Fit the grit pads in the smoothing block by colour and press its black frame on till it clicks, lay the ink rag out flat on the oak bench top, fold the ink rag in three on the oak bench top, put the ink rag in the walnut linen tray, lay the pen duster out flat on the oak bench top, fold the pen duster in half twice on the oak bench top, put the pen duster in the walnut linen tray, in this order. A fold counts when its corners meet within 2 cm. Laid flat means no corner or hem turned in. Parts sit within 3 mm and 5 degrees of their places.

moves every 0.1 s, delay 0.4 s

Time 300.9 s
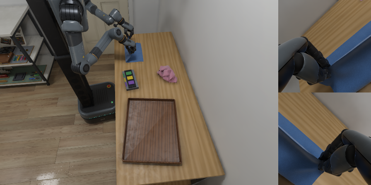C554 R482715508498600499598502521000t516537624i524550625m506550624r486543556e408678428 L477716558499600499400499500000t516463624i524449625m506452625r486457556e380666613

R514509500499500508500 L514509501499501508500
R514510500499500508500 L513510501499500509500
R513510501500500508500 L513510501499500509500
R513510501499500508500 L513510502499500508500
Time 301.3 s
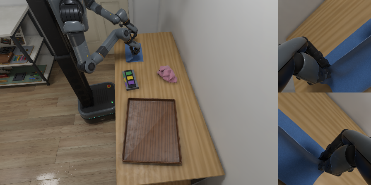C554 R488719508485599498596515522000t516538624i524550625m506550624r486543556e416680433 L483720559486599497401486500000t516463624i524449625m506452625r486457556e390667611

R513510500499500508500 L513510502500500507500
R511510500499500507500 L512510502500500507500
R509509500500500505500 L510508501499500505500
R508507500500500503500 L508507501499500503500
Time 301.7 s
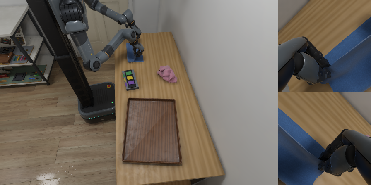C554 R494723508473596496594527521000t516538624i524550625m506550624r486543556e423680437 L488724559473596496404473501000t516463624i524449625m506452625r486457556e400667609

R506506500 L506506501
R505505500 L504504501
R503504500 L503503500
R502502500500499500500 L502503500
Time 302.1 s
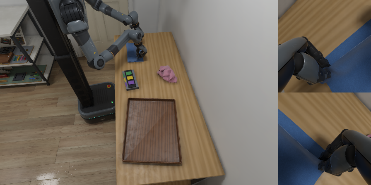C554 R498727509464593496591537521000t516538624i524550625m506550624r486543556e430679441 L492728560465593495406465501000t516463624i524449625m506452625r486457556e408667605

hold
R501500499500500500500
L500500501
R500500500
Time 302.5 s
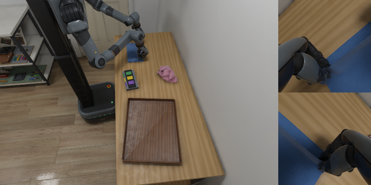C554 R500729509463593495590537521000t516538624i524550625m506550624r486543556e431679442 L494730560464593495407464501000t516463624i524449625m506452625r486457556e410667604

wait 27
R501500500 L501500500
R502500500 L503500500
R504501500 L505500501
R506501500 L505501501
R505501501 L505501501
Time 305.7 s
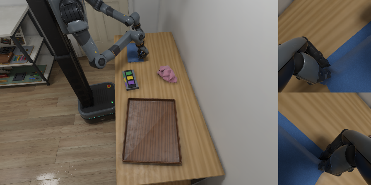C554 R500730509463593495590537521000t516538624i524550625m506550624r486543556e432679442 L494730560464593495407464501000t516463624i524449625m506452625r486457556e410667604

R503501500 L504501500
R502500500
L500500500
hold
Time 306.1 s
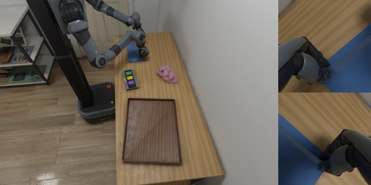C554 R502730509463593495590537522000t516538624i524550625m506550624r486543556e433679443 L496730560464593495407464501000t516463624i524449625m506452625r486457556e411666603

hold
hold
hold
hold
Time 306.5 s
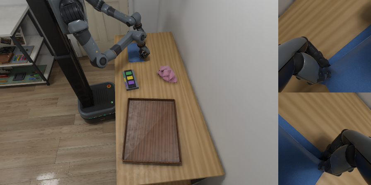C554 R503730510463593495590537521000t516538624i524550625m506550624r486543556e434679443 L497731560464593495407464501000t516463624i524449625m506452625r486457556e412666603

hold
Rm500486492
Rt503523490i499492496m500495496r500500502 Lt503479491i499509496m500506494r500500502
Rt501498498i501511501m500514500r500498506 Lt501503499i501488501m500485501r500502506
Rt500478500i502524501m500524501r500497507 Lt501521500i503472500m500474501r500501507
Rt500472500i503528499m500528500r500499505 Lt500527500i503472499m500470500
Rm500519500r500500505 Li502481499m500480499r500501505
Rt500490500r500500504 Lt500509500
Li500498500
hold
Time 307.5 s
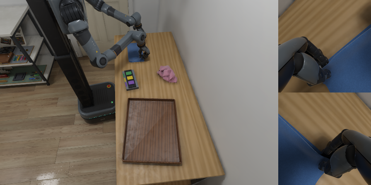C554 R503730509463593495590537521010t517535623i525561626m506562624r487540561e434679443 L497731560464593495407464501012t517467623i525438626m506439626r487459562e412666603

hold
hold
hold
R501500500 L501500500
